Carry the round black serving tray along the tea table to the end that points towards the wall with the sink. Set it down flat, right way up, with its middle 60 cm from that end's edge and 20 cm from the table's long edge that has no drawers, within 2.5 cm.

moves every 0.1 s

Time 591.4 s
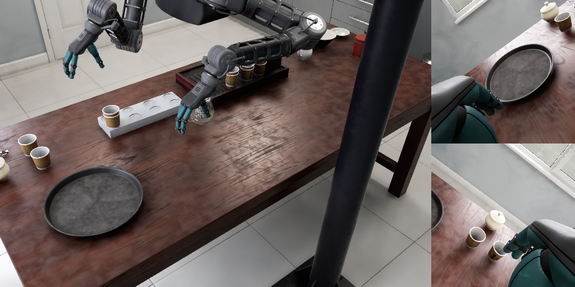C538 R387681588500600500423500436096t515488623i521606624m504606625r487607622e408690674 L483698537500600500577500564096t515512623i521394624m504394625r487393622e579647600

hold
B500505500
B500518500
B501533500
B501540499
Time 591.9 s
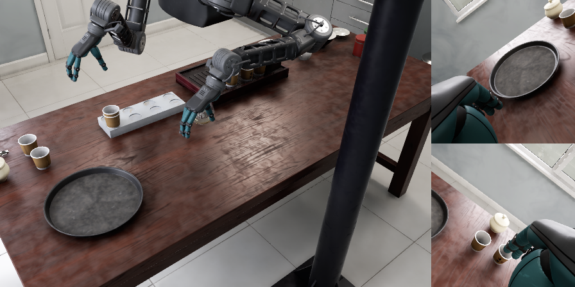C538 R391681584500600500423500436096t515488623i521606624m504606625r487607622e413690669 L487698532500600500577500564096t515512623i521394624m504394625r487393622e583647594

B501535499
B501519500
hold
hold
hold
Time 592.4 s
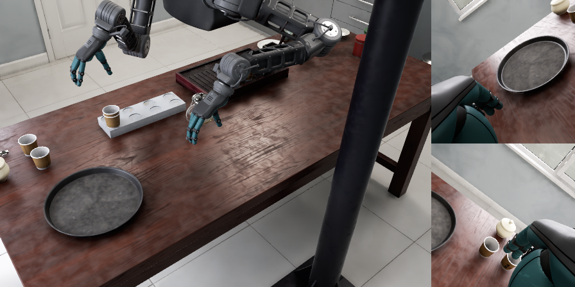C538 R396681576500600500423500436096t515488623i521606624m504606625r487607622e418690661 L493698525500600500577500564096t515512623i521394624m504394625r487393622e589647587

hold
hold
hold
hold
hold
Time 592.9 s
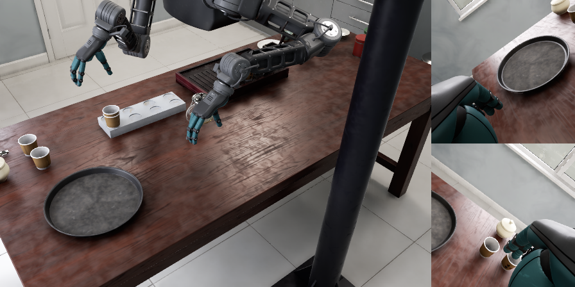C538 R397681576500600500423500436096t515488623i521606624m504606625r487607622e418690661 L493698524500600500577500564096t515512623i521394624m504394625r487393622e589647587

R500504495500496501500t500502501i500498501m500498500r500498500e491499503 L491501492500496501500t500498501i500502501m500502500r500502500e491519496
R500508489499492501500t500511501i500488501m500488500r500488500e481497506 L481503484501492502500t500489501i500512501m500512500r500512500e479539491
R498513484499488502500m500488500r500488500e472495508 L469506477501488504500m500512500r500512500e471545480
R499517479499486502500t500513500i500488500m500488500r500489500e468493509 L464510472501486504500t500487500i500512500m500512500r500512500e469535468
R501520477499485501500t500512500i500489500m500488500r500488500e467490508 L462511469501485504500t500488500i500511500m500512500r500512500
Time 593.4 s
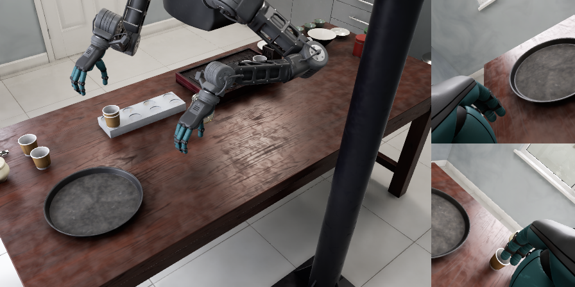C538 R397687568497600499436497423074t515502624i521591626m504592625r488592622e408688664 L480702513495600501564502577074t515498624i521409625m504408625r488408622e578663578

R501520476498484501500t500513500i500488500m500488500r500488500e467487508 L462511468501484504500t500487500i500512500m500512500r500512500
R499521477498484501500t500513500i500489500m500488500r500488500e468486507 L462514469501484505500t500487500i500511500m500512500r500512500
R499523478498484501500t500505500i500499500m500499500r500495500e477488504 L463516469501484505500t500495500i500501500m500501500r500505500
R500524477498484502500t501517498i500492499m500496499r500495500e488493500 L463516469501484505500t501483498i500508499m500504499r500505500
R501524476498484502500t500503500i500496500m500496500 L463515469501484505500t500497500i500504500m500504500
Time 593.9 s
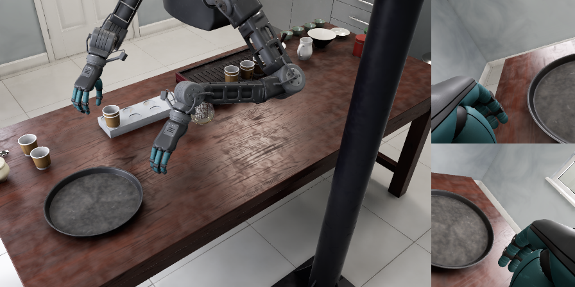C538 R397698557495600496459494409048t515518624i521579625m504581625r488580622e394682665 L462708497487599501541504591048t515482624i521421625m504419625r488421622e559675562

R501524477498484501500t501512498i500490499m500493499 L463516469501485505500t501488498i500510499m500507499
R500525477498484501500t499495500i500501500m500498500 L464517468501485504500t499505500i500499500m500502500
R500526477498484502500i500502500 L464519467501484504500i500498500
R500527476498484502500t499493501 L464519468501484505500t499507501
R500529477498484502500t500497501 L464519470501484505500
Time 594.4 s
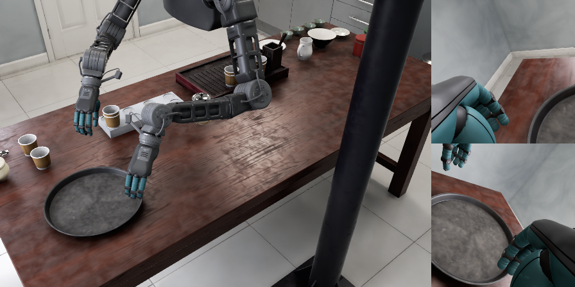C538 R397713543493599492490491401044t515518624i521576625m504576625r488577622e393679661 L441718478478598498509504599043t515482624i521424625m504424625r488423622e531685555

R500530478498484502500 L464520471501484505500
R500531478498483502500 L462523470501484505500
R499532477498484502500 L461525470501484504500
R499530478498486502500 L464523472501486504500
R500526481498488501500e504486477 L470521476501488504500
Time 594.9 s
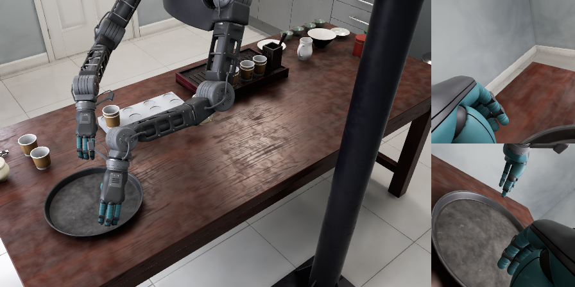C538 R397729531493599487518489402044t515517624i521576625m504576625r488577622e395675651 L421730461471596494482501598044t515483624i521424625m504423625r488423622e501683551

R501519487499491501500e501486482 L480517483500491503500
R500511492499494501500e500490489 L487512490500495502500
R501505497e500496495 L494508497500498501500
L499504500500499500500
hold
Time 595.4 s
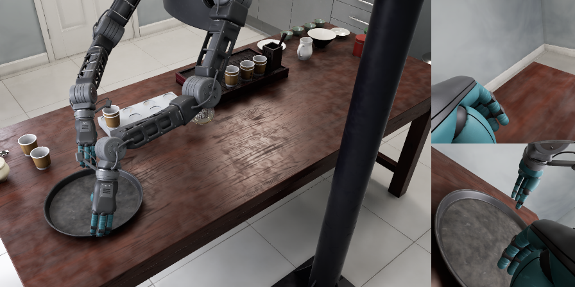C538 R397733528493599486525488404044t515517624i521576625m504576625r488577622e396670646 L416734457470595492475500597044t515483624i521424625m504423625r488423622e490678549

hold
hold
L500500500e506496492
Le511493486
Le513491483
Le511490484
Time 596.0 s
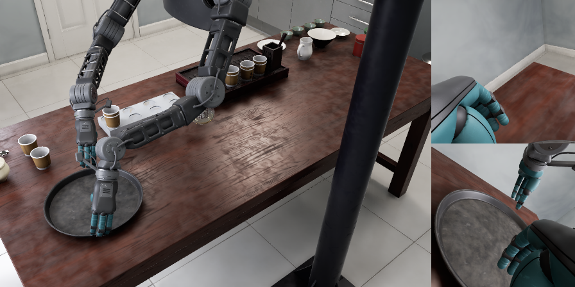C538 R397733528493599486525488404044t515517624i521576625m504576625r488577622e396670646 L416734457470595492475501597044t515483624i521424625m504423625r488423622e494676545

Le510488485
Le508487485
Le508487485
Le506486486
Le505486486
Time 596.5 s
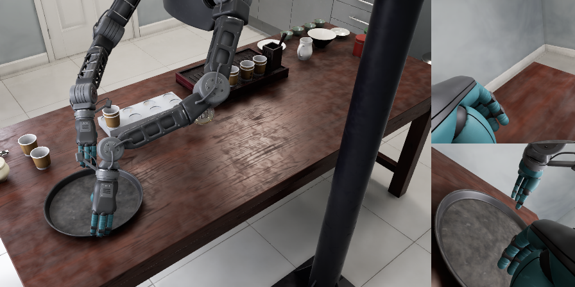C538 R397734528493599486525488404044t515517624i521576625m504576625r488577622e396670646 L416734457470595492475501597044t515483624i521424625m504423625r488423622e498669537

Le504485487
Le503485488
R500500500 Le501484488
Le501485489
hold
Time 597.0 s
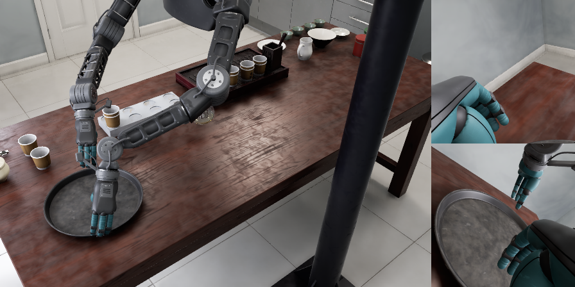C538 R397734528493599486525488404044t515517624i521576625m504576625r488577622e396670646 L416734457470595492475501597044t515483624i521424625m504423625r488423622e500661530

hold
hold
R496511501t500505500i500495500m500496500r500495500e500496497 L494509501t500495500i500505500m500504500r500505500
R492522501e500494493 L488519501
R492524502t500505500m500496500r500495500e502494492 L488521502t500495500m500504500r500505500
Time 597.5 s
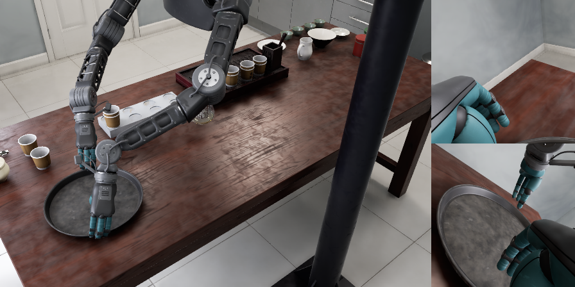C538 R396738529493599486525488404037t515521625i521572625m504574625r488573622e396669644 L414738457470595492475500597037t515479624i521428625m504426625r488427622e495661532

R494520502t500505500i500496500m500496500r500495500e502495493 L494519502t500496500i500504500m500504500r500505500
R499514501t500504500i500496500m500496500r500495500e502496494 L499513501t500497500i500504500m500504500r500505500
R500508500t500504500i500496500m500496500r500495500e502497496 L500508500t500497500i500504500m500504500r500505500
R500503500t500505500i500496500m500496500r500495500e500497498 L500504500t500496500i500504500m500504500r500505500
R500502501t500505500i500496500m500496500r500495500e498498499 Li500504500m500504500r500505500
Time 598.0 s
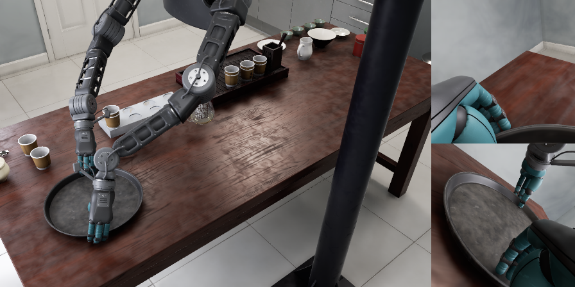C538 R394745529493599486525488404027t515526625i521567625m504568625r488567622e397667642 L412744458470595492475500597027t515475624i521433625m504432625r488433622e489663535

Rt500505500i500496500m500496500r500495500e497498500 L500501500t500496500i500504500m500504500r500505500
R500501501t500505500i500496500m500496500r500495500 L500501500t500496500i500504500m500504500r500505500
Rt500505500i500495500m500496500r500494500 Lt500496500i500504500m500504500r500505500
Rt500505500i500495500m500496500r500497500e496496499 L500500500t500496500i500505500m500504500r500505500
R500501501t500505500i500495500m500496500r500500499 L500501501t500496500i500505500m500504500r500505500
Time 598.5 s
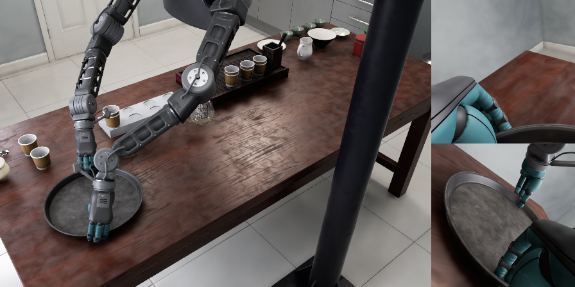C538 R394745529493599485525488404012t515534625i521560625m504562625r487560622e395666642 L412744458470595492475500597015t515469624i521439625m504438625r488441622e489663535

R499501501t500505500i500495500m500496500 L499501501t500496500i500505500m500504500r500505500
Rt500505500i500495500m500496500e498497498 L499501501501500500500t500496500i500505500m500504500r500505500
R501502501t500505500i500501500m500496500 Lt500496500i500501500m500504500
Rt500508498i500496499m500499500 L500500500t500496500m500504500
R500501501t502523490i499488495m500496498r500498499 Lt500496500m500505500
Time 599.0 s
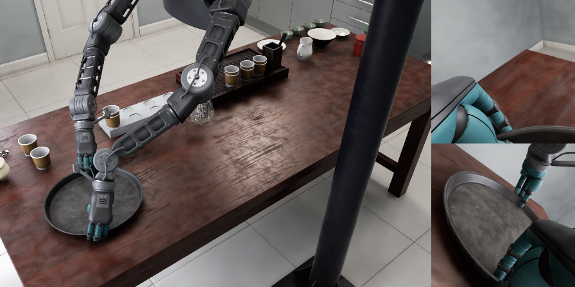C538 R394745529493599485525488404002t515539625i521556625m504557625r487560621e394665641 L412745458470595493475499597003t515462624i521444626m504444625r487448622e488663535

Rt505535481i498480491m501491495r500496499 Li500499500m499500500
Rt506538477i498477488m501488493 Lt501486495i499509497m500504498r500503499
Rt505537478m500488494r501497499 Lt503473487i499517493m501508495r501505498
Ri495479489r501497499 Lt505463479i499523489m501513493r501507497
Lt505466480r501508496
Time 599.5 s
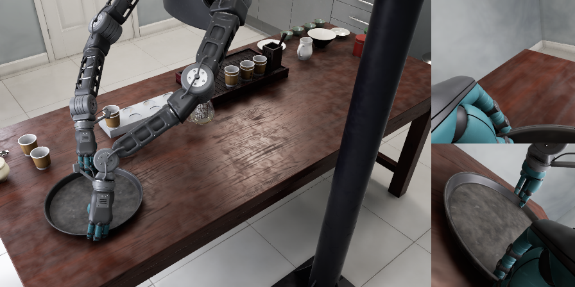C538 R394745530493599485525487404000t515542624i522554625m504557625r488557620e394665642 L412745458470595493475499597000t516458624i521446625m504445625r487448622e488663535

R499498500 L501497500t505466480i498522489m501513493
R499495499 L501494500
R499486499 L501485500
R499476498 L500475500r502507497
R498464497e479483504 L499463500
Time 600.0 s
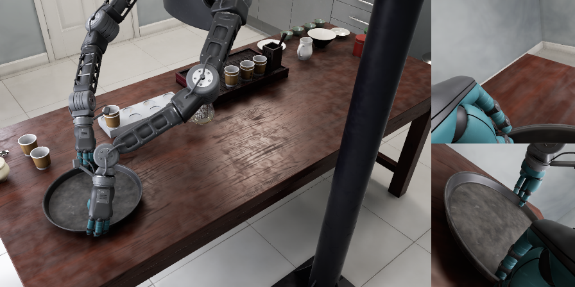C538 R394740530493599484525487404000t514542624i520554625m503558625r488557620e390663644 L413739459470595493475499597000t516458623i522446625m503446625r487449622e493662533

R498455497 L498453500
R499448498 L498447499e518482484
R501447500 L499447500t503467481i497523489m502513493
R501450501 L501451501
R501456501 L501457501
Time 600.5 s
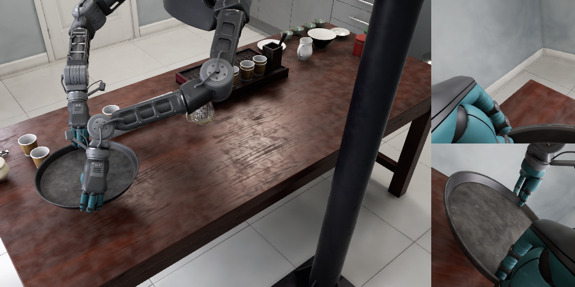C538 R394715530493599484525487404000t514541624i520554625m503557625r488557620e378654648 L412713459470595493475499597000t516457623i521446625m505446625r487449622e503654526

R502467500 L501467500
R501479500 L500477499
R501490500t508537478m502488494r500498500 L500488499
hold
hold
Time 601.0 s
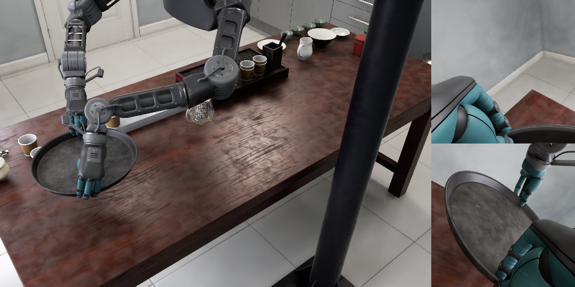C538 R394704530493599484525487404000t514542624i520554625m504557625r488557621e376650649 L413703459470595493475499597000t516458623i521446625m506446625r487449622e505651524

B500499501
B499493507
Ri500479490r500497499 L500499500499499499500 B499483519
B500470533
R498500501502500501500 B498458545
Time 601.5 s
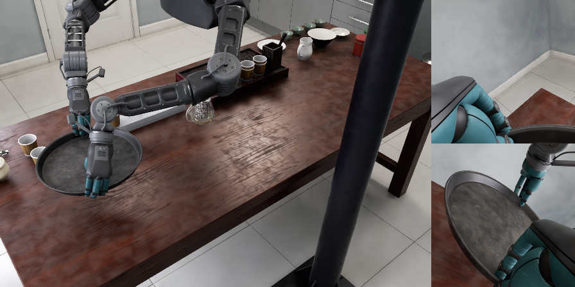C538 R397705530494599484530487406000t514542624i520554625m504557625r488557621e372650648 L419703460471595491470500595000t516458623i521446625m506446625r487449622e507651531

Li498523488r502508496 B496448555
R501501502502501500500 L501501502 B494441562
B490437567
B487437569
B485439568
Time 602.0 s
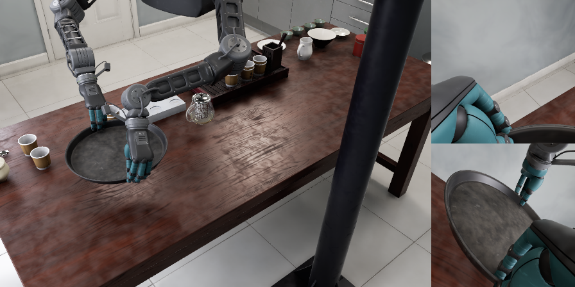C538 R408705540498599484551487415000t515541624i520554625m505557625r488556621e358650648 L446703477474595484449500586000t516458623i521446625m506446625r488449622e516651565

B482444564
B481452556
B484461546
Lt504468482m499514492 B487472535
B491483522
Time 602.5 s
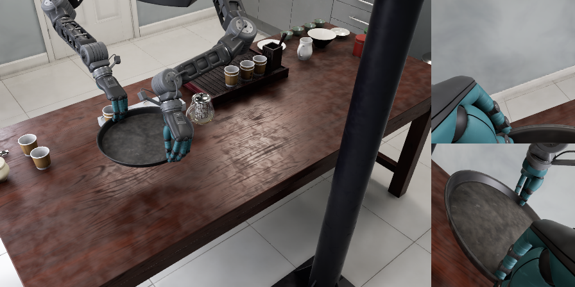C538 R421705553501599484567488426000t515541624i520554625m505557625r488556621e350650650 L470704499477595480433500574000t516458623i521446625m505446625r488449622e521651599

B496493510
B498497510
Rt509537478i499480490r500496498 B496493521
B493486538
R500501502502501502500 B489481552
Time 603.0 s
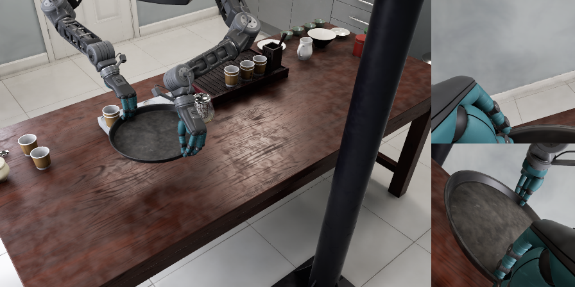C538 R429704556502599484572487432000t516541624i522554625m505557625r488556620e351650647 L482703505479595478428500569000t516458623i521446625m503446625r488449622e525651609

B485478562
B483476569
R500500501t507537478i497481491r500497499 B481475573
B479477573
B479479569
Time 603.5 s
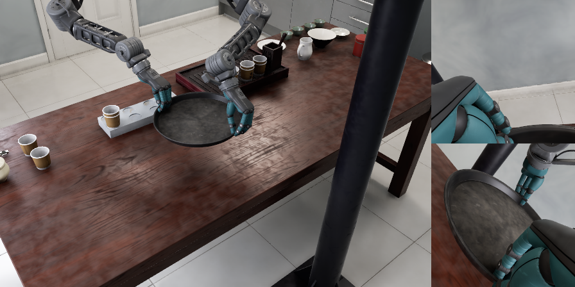C538 R457705570505599485587488452000t516541624i521554625m505557625r487556620e360650639 L521703534485595473413500549000t516458623i521446625m503446625r488449622e538651646

B481482562
R499499498 B484487551
B488491539
B492494524
B497498511
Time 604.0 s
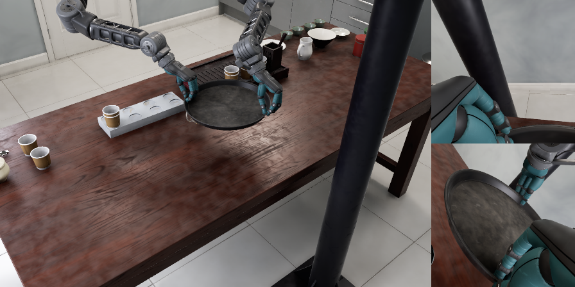C538 R477705586508599486594488468000t516541624i521554625m505557625r487556620e368650636 L546703561490595471406500533000t516458623i521446625m503446625r488449622e542651674

B501501510
B505503522
B507505538
B510506551
Lt503468482 B512506562
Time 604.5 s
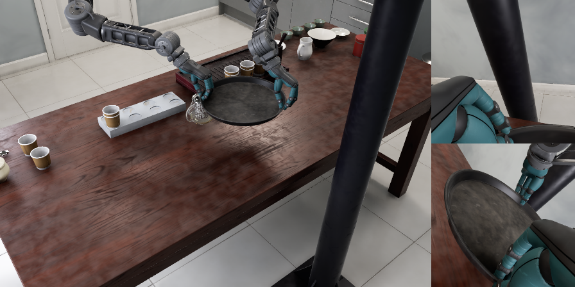C538 R489705588509599487596488475000t516541624i521554625m505557625r487556620e380650628 L560703570492595470403500525000t516458623i521446625m503446625r488449622e549651684

B513506569
B514506573
B515506573
B515505569
B513503562
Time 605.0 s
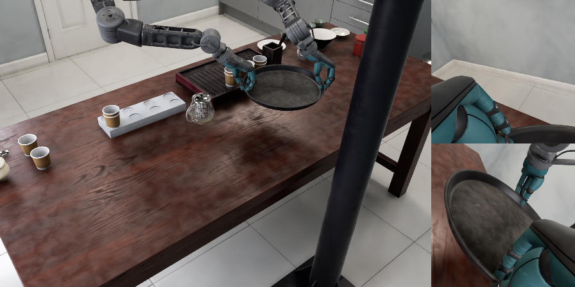C538 R531705605512599490599488503000t516541624i521554625m505557625r487556620e412650613 L604703607501595469400500497000t516458623i521446625m503446625r488449622e560651711

B511502552
B508502539
Rr501496498 B505501524
B503500511
B507501510
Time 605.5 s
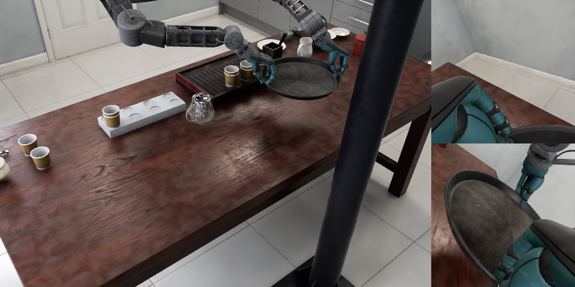C538 R547705615513599492598488516000t516541624i521554625m505557625r488556620e428650608 L619703627505595470401500484000t516458623i521446625m503446625r488449622e563651724

B517501521
B530501538
R504498498500501501500 B542502552
B551501562
Lt502469483 B557499569
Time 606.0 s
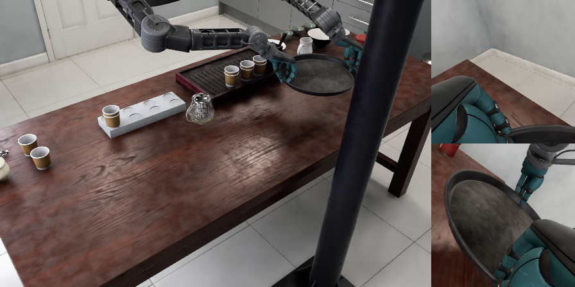C538 R571705620514599494595488530000t516541624i521554625m505557625r488556620e454650595 L641703642509595471405500470000t516458623i521446625m503446625r488449622e570651730

R500499499 B559496573
B558492573
B555489570
B549488563
B540489553
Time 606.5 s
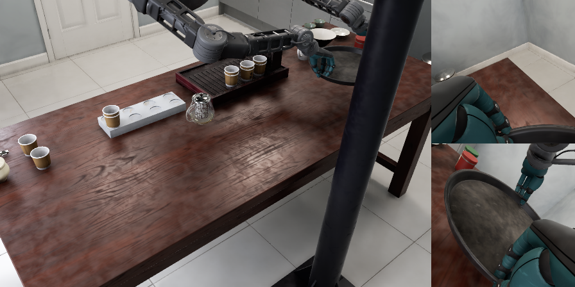C538 R606704631515599498584488554000t516541624i521554625m505557625r488556620e500650577 L668703670516595474416500446000t516458623i521446625m503446625r488450622e577651738

B530490540
B518493526
B507497511
hold
hold
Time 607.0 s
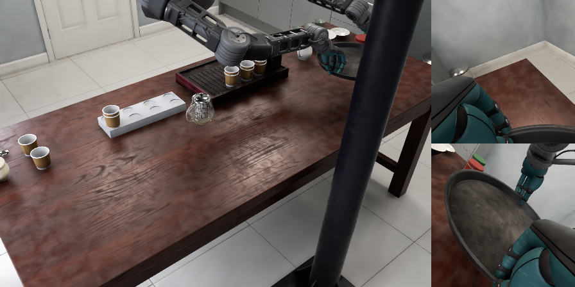C538 R615705636515599499579488560000t516541624i521554625m505557625r488556620e514650573 L674703681518595476421500439000t516458623i521446625m503446625r488450622e578651740

hold
hold
hold
hold
R501512496 L502512496
